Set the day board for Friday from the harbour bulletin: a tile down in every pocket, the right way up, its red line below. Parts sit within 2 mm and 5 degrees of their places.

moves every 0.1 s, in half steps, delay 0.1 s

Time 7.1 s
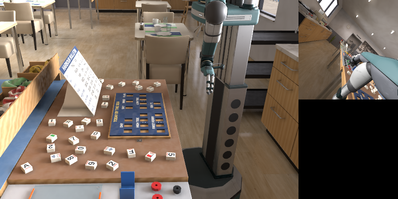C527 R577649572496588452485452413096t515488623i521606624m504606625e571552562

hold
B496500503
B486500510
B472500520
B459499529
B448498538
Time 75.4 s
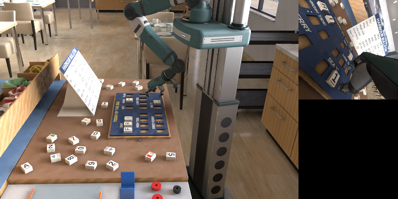C527 R505670612501593536400499504033t515514624i515580625m506544573e479552625

R395480585491522502500
R395486585491520502500
R397490585491518502500
R397494585491518504500
R397496585491518504500
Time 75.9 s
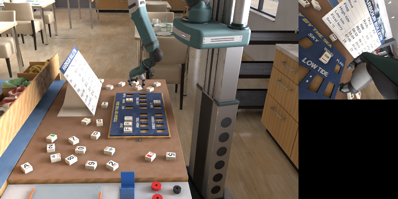C527 R479666634505596527402499522033t515514624i515580625m506543574e483529632

R396500581489516501500
R398504581491514502500
R399510584491514502500
R401522584491514504500
R405532579493514504500
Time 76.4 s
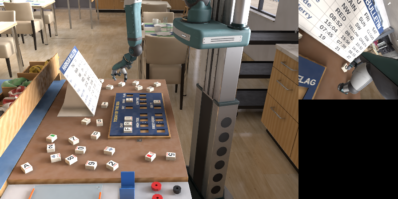C527 R452667656507598518407500536033t515514624i515580625m506543574e484529634

R427540558495510503500
R454540537498506501500
R481528517
hold
hold
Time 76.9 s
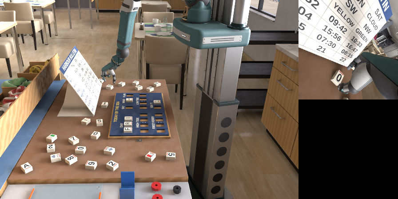C527 R438676667507599513409500542033t515514624i515580625m506543574e484539636

hold
hold
R501516496500500500500
R502532494
R500536494
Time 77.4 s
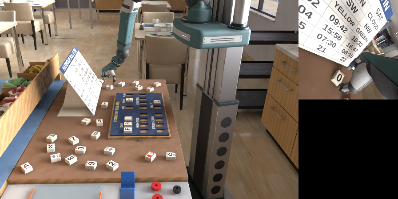C527 R439678667506599514409500542033t515514624i515580625m506543574e484542635

R499528498
R500516500
hold
hold
hold
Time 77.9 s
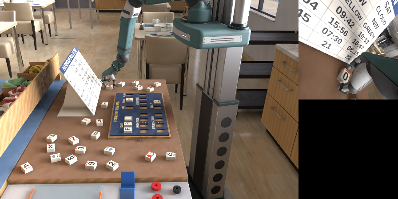C527 R438683666506599514409500541033t515514624i515580625m506543574e485546635

Rt500512500i500488500
hold
Rt500511500i500488500
Rt500499500i500498500
Rt501502499i501495499m500500499
Rt501503499m500500497
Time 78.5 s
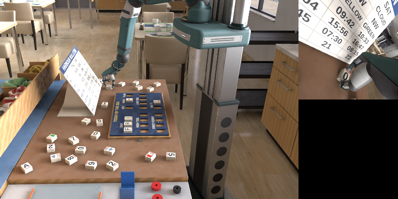C527 R438683666506599514409500541021t515521625i515571626m506543574e485546635

R500500500493510504500t501507499i501493499
R501500502483528510500t500507499i500494499m500500497
R503500505472546517500m500500497
R505500505466558526500t500506499m500500497
R507500504466564532500
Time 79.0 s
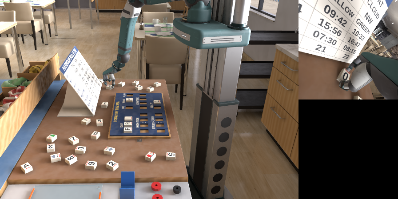C527 R438683666499600499421500562020t515521624i515570626m507544569e486547637

R510502503469564537500
R510504503473558538500
R508506502479548538500
R506496502485532529500
R502480499494516515500
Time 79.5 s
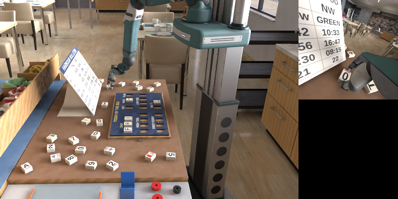C527 R439683666462591484461500592020t515521624i515570626m507544568e487551638

R507460490502494494500
R522448467510470474500
R536446446516450459500
R544456427519434449500
R546468419517424447500
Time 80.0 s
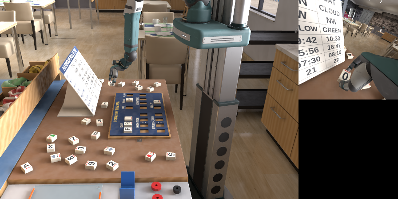C527 R444674660476596484448501586020t515521624i515570626m507544568e486537637

R547478416515418448500
R551486415512416449500
R556490414509414453500
R558492414508412457500
R559492415505410460500
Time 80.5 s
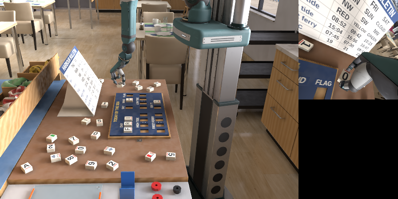C527 R461668638531595503408529526020t515521624i515570626m507544568e481521626

R559494417503410461500
R559494417500408463500
R556496418497408466500
R554500420497406468500
R555504424494406469500
